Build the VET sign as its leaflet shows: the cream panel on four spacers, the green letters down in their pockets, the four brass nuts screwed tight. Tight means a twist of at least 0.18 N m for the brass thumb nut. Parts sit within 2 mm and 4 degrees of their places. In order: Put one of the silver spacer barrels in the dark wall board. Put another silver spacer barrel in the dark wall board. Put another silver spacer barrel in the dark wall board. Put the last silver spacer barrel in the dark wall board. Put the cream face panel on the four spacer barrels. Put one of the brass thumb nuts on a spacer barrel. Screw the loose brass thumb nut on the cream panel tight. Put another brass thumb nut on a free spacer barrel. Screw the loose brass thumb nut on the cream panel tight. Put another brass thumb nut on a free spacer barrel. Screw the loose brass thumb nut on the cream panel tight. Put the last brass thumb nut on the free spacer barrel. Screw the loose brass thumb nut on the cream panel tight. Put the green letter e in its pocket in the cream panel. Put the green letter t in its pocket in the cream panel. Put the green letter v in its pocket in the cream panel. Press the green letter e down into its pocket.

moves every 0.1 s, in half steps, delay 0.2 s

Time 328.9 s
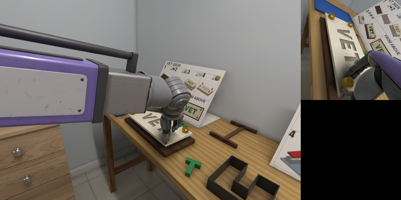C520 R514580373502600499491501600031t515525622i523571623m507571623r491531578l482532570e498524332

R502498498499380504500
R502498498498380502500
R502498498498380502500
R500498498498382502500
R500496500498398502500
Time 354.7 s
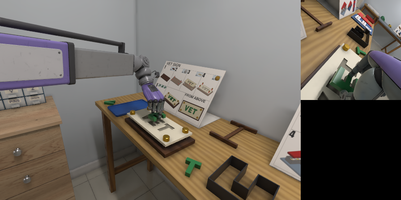C520 R505575406500600500558500419014t515522622i515569623m507533570r492529564l483531557e474522404

hold
hold
R499502496
R499504496
R501508496
R502508498
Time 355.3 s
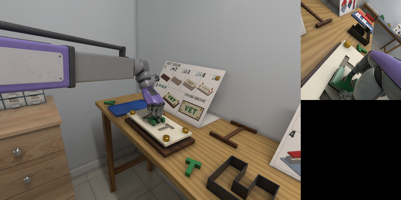C520 R505578405499600500558500418014t515522622i515569623m507533570r492529564l483531557e474524404

hold
hold
hold
hold
R499500496t501511498i501489499
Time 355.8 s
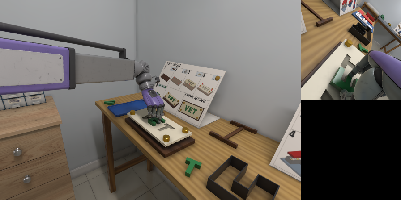C520 R505580406499600500558500418014t515522622i515569623m507533570r492529564l483531557e475525404

Rt500504499i500496499
R500498498t500500499i500499500r499500500
Rt500500499i501500500r499500500
Rt500501500i500501500r501500500
Rt500500501i500501500r501500500
Rt500498500i500503499
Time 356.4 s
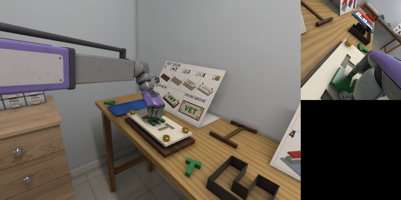C520 R505580406499600500558500418016t515520621i515570623m507533570r492529564l483531557e475525404

Rt500495500i500507500m500500504r499500503l500500503
Ri500507500m500501507r499501505l500500504
Rt500498500m499502512r499500506l500500509
Rt500501500m499502507r499500503
Rm500502506r499501503l500501507
